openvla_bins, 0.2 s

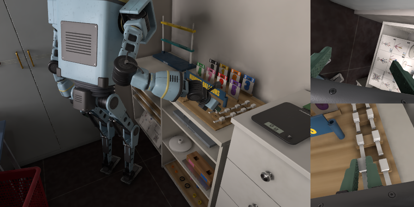R 306 23 1018, 65 38 66, 48 47 -74, 15. L -508 73 1732, 47 45 76, 71 -71 -2, 110. Base. Camera 1435, -3 -84 -55

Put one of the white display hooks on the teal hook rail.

131 115 136 141 129 124 0 128 128 128 128 128 128 255 128 128 128
